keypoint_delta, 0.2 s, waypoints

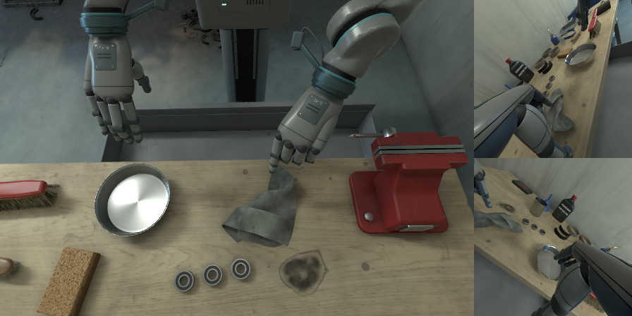R -193 393 288, 0 100 0, -3 0 -100, 93, tips 15 -10 122, 21 103 119, 4 105 123, -13 105 119, -28 101 98. L 78 442 227, -4 100 -6, 61 8 79, 51, tips 15 0 122, 15 -95 121, 6 -36 87, -9 -32 79, -18 -33 71. Camera 1438, -3 90 43, 100 4 0

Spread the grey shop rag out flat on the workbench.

R500500500 L500507500491499489509501511t500488500i500512502m501500500r500500499l501500500
